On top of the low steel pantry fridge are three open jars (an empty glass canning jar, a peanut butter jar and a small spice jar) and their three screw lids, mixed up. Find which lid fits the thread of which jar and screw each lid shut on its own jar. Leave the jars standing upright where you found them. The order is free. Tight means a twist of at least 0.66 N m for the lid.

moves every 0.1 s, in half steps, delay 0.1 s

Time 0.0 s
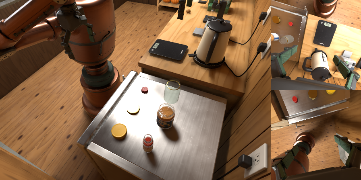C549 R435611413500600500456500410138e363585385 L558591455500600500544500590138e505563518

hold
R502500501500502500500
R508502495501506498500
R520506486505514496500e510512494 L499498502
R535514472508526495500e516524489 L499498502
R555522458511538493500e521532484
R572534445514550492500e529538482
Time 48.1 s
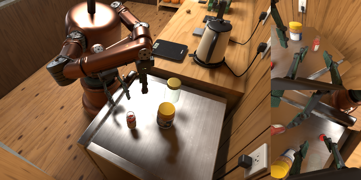C549 R505655395501600499481501598064e423612378 L477654371544542420412500452065e504637492

hold
hold
hold
hold
hold
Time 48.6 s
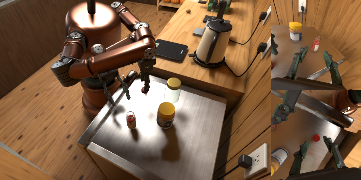C549 R507660401501600500477500597064e426614378 L477654371544542420412500452065e504637492

L499500502
R501500503 L503502495
L511510481
R501506503 L522518462
R499514502 L532528442
R499526502 L540534428
R499538502 L548538419
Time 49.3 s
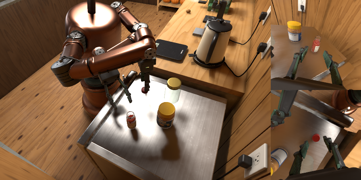C549 R507660402501600500477500597064e426614378 L479656366544542421412500452065e502638491

R501542503500500500490 L547540421
R501542503 L546538427
R499534502 L535532442500502500492
R499524502 L525522459
R499516502 L514512476
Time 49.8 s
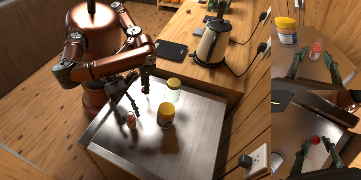C549 R507668402500600500477500597054e426617377 L488664351544542421412500452064e492641487

L507506488
hold
hold
R499498502500500500471 L499498502499500502472
hold
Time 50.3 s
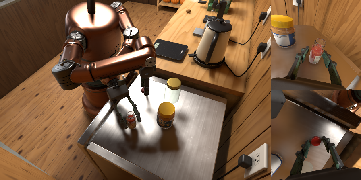C549 R507670402500600500477500597054e425618377 L490666348543542420412501452057e489642485

hold
hold
hold
hold
hold
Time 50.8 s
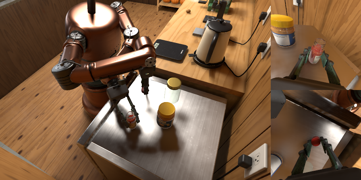C549 R507670402500600500477500597038e425618377 L490666348543542420412500452042e489642485

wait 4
L500500500
hold
hold
L500500500
hold
hold
R500486496500498500500
R500468488500492500500
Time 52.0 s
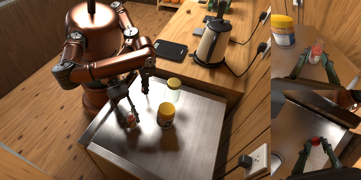C549 R507670402500600500477500597038e425618377 L490666348543542420412500452041e489642485

R497442470500482500500
R491422453500468500500
R485406428500452500500
R481398407499438502500
R477398393499430502500
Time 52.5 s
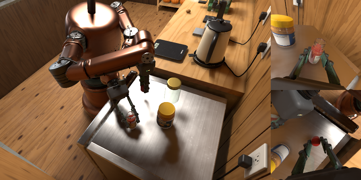C549 R506657393501600501459500591038e424615377 L490666348543542420412500452041e489642485

R475402385499426502500e487456511
R472418374497422501500e487456511
R468434362498420499500
R466458354498418499500
R462478352498420499500
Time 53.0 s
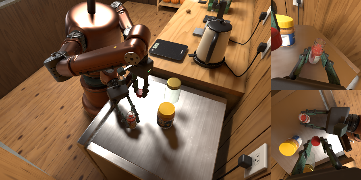C549 R501640369500600501419499558038e421608379 L490666348543542420412500452041e489642485

R460494353497424501500
R456500360496430500500
R454504370496436500500
R453504384496444500500
R455504403497454501500
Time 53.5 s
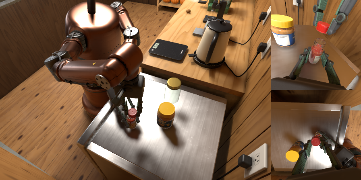C549 R492639341500600502401500513038e422607379 L490666348543542420412500452041e489642485

R461504425497466501500
R475504452
R487502476497490501500
hold
hold
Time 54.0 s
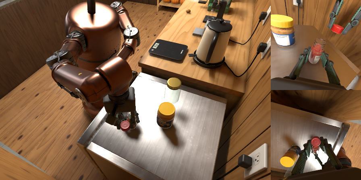C549 R486640329500600501400500494038e424607380 L490666348543542420412500452041e489642485

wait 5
R502500501
hold
hold
hold
R503502518494492499500
R508506537489482498500
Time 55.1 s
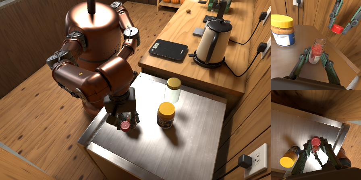C549 R487640329500600501400500494038e424607380 L490666348543542420412500452041e489642485

R511508564482470499500
R512510582479464497500
R512512593478460494500
R510514592481460493500
R510516573485468494500
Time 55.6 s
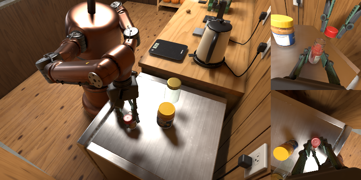C549 R489642340502599488403499476038e412608377 L490666348543542420412500452041e489642485

R508516549491476495500
R507514523
R506512506
R505508496
R505504491503500502500
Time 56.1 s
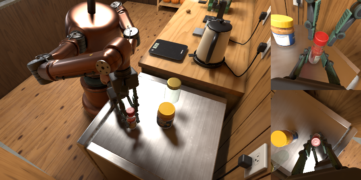C549 R490645350508598482408500461038e405609377 L490666348543542420412500452041e489642485

R505502491507500504500e520492502
R505502491513500505500e524494503
R505504491516500507500e531498502
R504504493519500507500
R504506493518500508500
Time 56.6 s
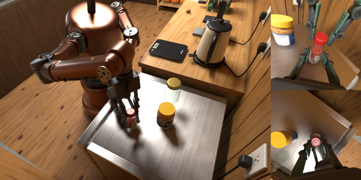C549 R491645349505599489408500461038e409608377 L490666348543543421412500452041e488642485

R503508495516500507500
R502512497511500504500
R501514498508500502500
R500518500
R502520501
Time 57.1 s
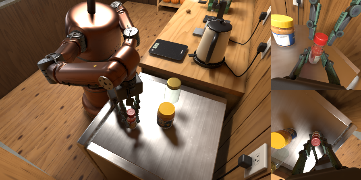C549 R491645348500600499408500461038e415609377 L490666348543542420412500452041e488642485

hold
hold
hold
R502514501
R500508500
R501500498
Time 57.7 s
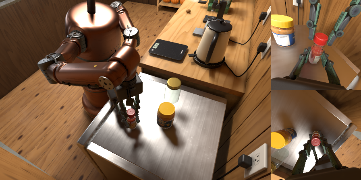C549 R491645348499600499408499461038e415609377 L490666348543542420412500452041e489642485

R499494497
R499490497
R498486499
hold
R500492500
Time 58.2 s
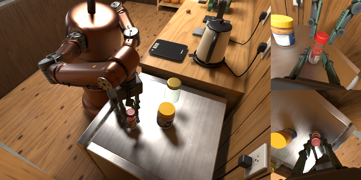C549 R491644348500600501408500461038e415609377 L490666348543542420412500452041e489642485

hold
R500498500
hold
L500500500500500500500
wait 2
R499500502
R496502502
R496506502
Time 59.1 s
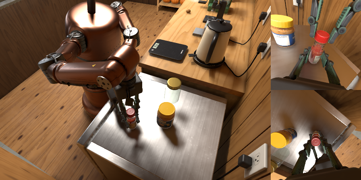C549 R491644347500600500408500461038e416608378 L490666348543542420412500452041e488642485

R497508501
R497510501
R500512500
R500514500
R500514500
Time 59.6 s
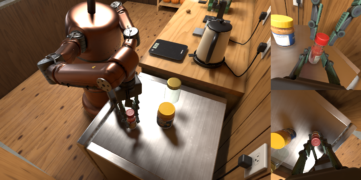C549 R490645347500600500408500461038e415609377 L490666348543542420412500452041e488642485

R499516502
R500520500
hold
R500510500
hold
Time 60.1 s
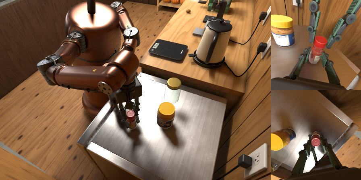C549 R491648347500600501408500461038e414610377 L490666348543542420412500453041e489642485

R499498502
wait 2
R499500502500514500500
R499504502500540500500
R499506502499570502500
R500510500499594502500
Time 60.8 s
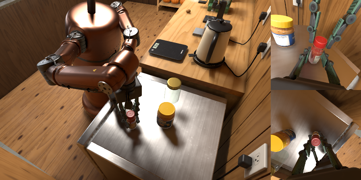C549 R491648347500600501406500467038e414610377 L490666348543542420412500452041e488642485

R500510500499610502500
R500508500500618500500
R500508500500620500500
R500508500500620500500
R500506500500620500500
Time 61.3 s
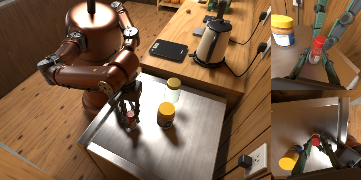C549 R490648347500600500407500536038e414610377 L490666348543542420412500452041e488642485

R500506500499622502500
R500506500499622502500
R500506500499622502500
R498506499500622500500
R498506499500622500500
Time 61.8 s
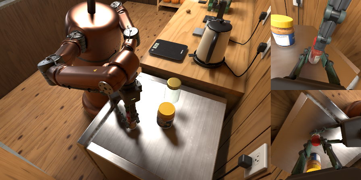C549 R490648347500600500463500593038e414611377 L490666348543542420412500452041e489642485

R498506499500620500500
R498506499499620502500
R498506499499620502500
R498506499499622502500
R498506499499622502500
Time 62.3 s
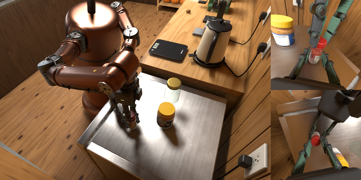C549 R490649347501600500543500590038e414611377 L490666348543542420412500452041e488642485

R498506499499622502500
R498506499499622502500
R497508501500622500500
R497506501500622500500
R497506501500620500500
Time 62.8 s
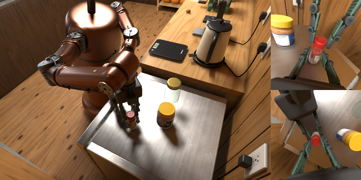C549 R490649348500600500595500530038e414611377 L490666348543542420412500452041e488642485

R497506501501620503500
R497506501501620503500
R499508502501622503500
R497506501500622500500
R497506501500618500500
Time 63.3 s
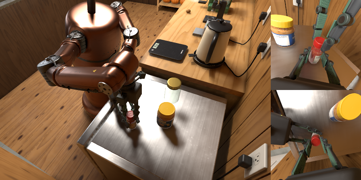C549 R490649348500600500587500450038e414611377 L490666348543542420412500452041e488642485

R497506501500604500500
R499508502502588501500
R499506502501568503500
R500506500501550503500
R500508500500538500500
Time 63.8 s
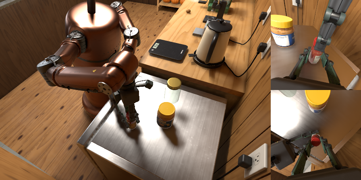C549 R490649348500600500538500407038e413611377 L490666348542542420412500453041e489642486

R500508500500530500500
R500506500500524500500
R500508500502520501500
hold
hold
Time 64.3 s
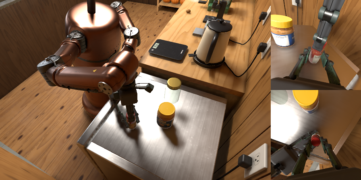C549 R490649348500600500520500402038e414611377 L490666348542542420411500453041e489642486

hold
hold
R500506500500506500500
R500506500500514500500
R500508500500520500500
R500508500500524500500
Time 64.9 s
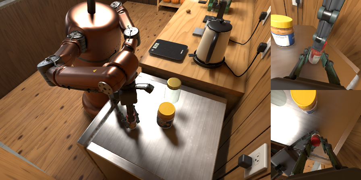C549 R490649348500600500516500401038e413611377 L490666348542542420411500454041e489642486

R500506500500520500500
hold
hold
hold
R499506502
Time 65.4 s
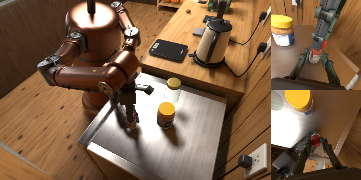C549 R490649348500600499507499400038e413611377 L490666348542542420411500454040e490642486

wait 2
R499508502502510501500
R499508502502516501500
R499508502502520501500
R500506500502518501500
R500506500502516501500
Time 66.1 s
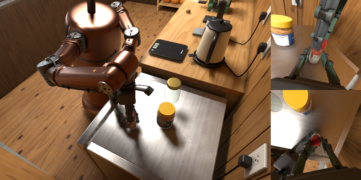C549 R490649348500600499502499400038e413611377 L490665348542542420411500454040e490642486

hold
hold
hold
R500500500500500500500
hold
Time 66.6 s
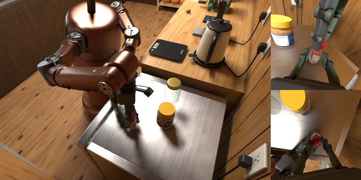C549 R490649348500600500498500400038e413611377 L490666348541542419411500455040e490642486

hold
hold
hold
R500500500500504500521 L502502501500496500523
hold
hold
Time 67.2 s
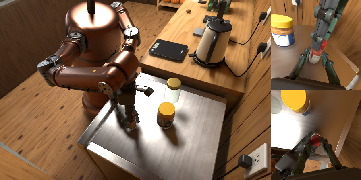C549 R490649348500600500499500400038e413611377 L490666348542543420412500453043e489642486

R501498503
hold
hold
hold
L499498502
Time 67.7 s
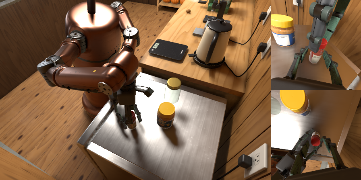C549 R491649347500600500497500400059e413611377 L490666348543543421412500452063e488642485

hold
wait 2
R499502502499502497500 L495492516500500500504
R499506502501506491500 L488484532
R499508502500508477500 L477472554
R498506503497510461500 L467464571
